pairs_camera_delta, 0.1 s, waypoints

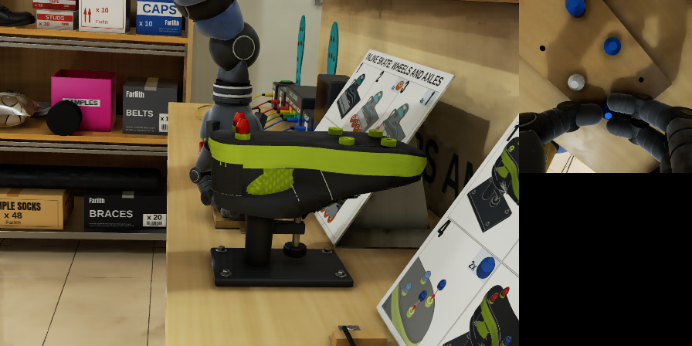R -51 63 1075, -5 97 25, 76 20 -61, 4, tips 0 -15 158, 15 11 159, -15 12 160. Base. Camera 359, 7 -96 -26

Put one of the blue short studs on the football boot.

position x=+0 y=-1 z=+0 grip=-4 thumb thumb_x=+0 thumb_y=+2 thumb_z=-1 index index_x=+0 index_y=-2 index_z=-1 middle middle_x=+0 middle_y=-2 middle_z=-1 | base forward=+0 left=+0 turn_left=+0.0
